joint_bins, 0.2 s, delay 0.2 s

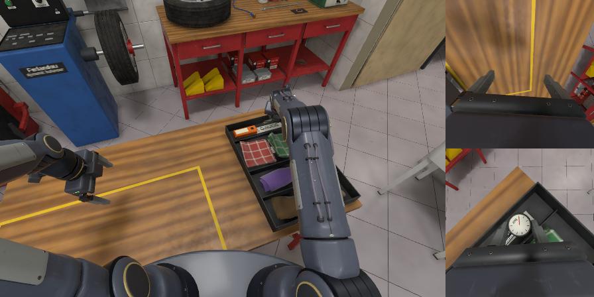R joints -8 74 -30 45 -4 35 24, 765 -254 72, 46 -18 -87, -35 -94 1, 49. L joints 25 4 -5 120 -4 40 70, 354 356 191, 21 -16 -96, 97 17 18, 108. Torso joints 569. Base. Head 0 52. Camera 49 1 756, 61 0 -79, 0 -100 0

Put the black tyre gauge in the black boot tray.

129 130 128 125 128 128 128 92 128 128 128 128 128 128 128 251 128 128 128 128 128 128
